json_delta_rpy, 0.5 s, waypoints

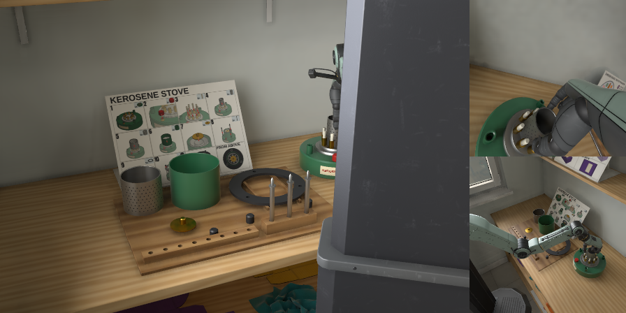R 782 155 161, 0 0 -100, 100 2 0, 45, tips 21 12 149, 19 98 150, 8 53 78, -13 50 69. Base. Camera -787 89 721, 88 23 -41, 24 -97 -2

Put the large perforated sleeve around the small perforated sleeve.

{"arm": {"position": {"x": 0.2, "y": 0.1, "z": 18.7}, "grip": 0.40, "thumb": {"thumb_x": -0.9, "thumb_y": -0.9, "thumb_z": 0.0}, "index": {"index_x": 0.1, "index_y": 2.5, "index_z": 0.0}, "middle": {"middle_x": 0.0, "middle_y": -0.8, "middle_z": 10.5}, "ring": {"ring_x": 0.0, "ring_y": -2.0, "ring_z": 9.9}}, "base": {"forward": 0.0, "left": -0.1, "turn_left": 0.0}}
